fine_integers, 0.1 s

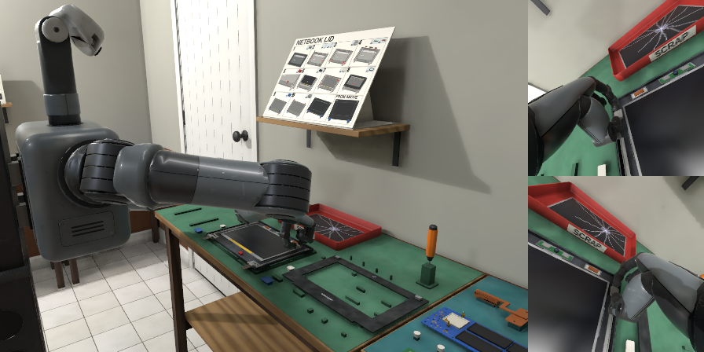R 593 -102 19, 3 0 -100, 99 -16 3, 3, tips 17 31 108, 25 57 110, 6 45 64, -14 43 57. L 590 156 19, 3 1 -100, -98 -17 -4, 3, tips 17 -31 108, 25 -57 109, 6 -45 65, -13 -42 58. Base. Camera -61 -906 502, 54 80 -25, 83 -56 -2
59308,-10249,1877,23772,20193,413,317,1670,3131,10807,2483,5704,10962,560,4491,6383,-1357,4303,5667,58957,15640,1906,-23820,20014,-296,324,1711,-3141,10804,2486,-5733,10948,560,-4496,6486,-1345,-4199,5776,0,0,0

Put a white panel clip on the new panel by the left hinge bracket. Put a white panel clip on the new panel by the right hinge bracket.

59322,-10249,1560,23685,20298,412,53,1875,4431,10198,2385,4516,10244,560,4487,6325,-1346,4319,5628,58972,15640,1589,-23819,20014,-297,0,1911,-4441,10204,2386,-4533,10248,560,-4496,6386,-1345,-4298,5676,1,0,-1
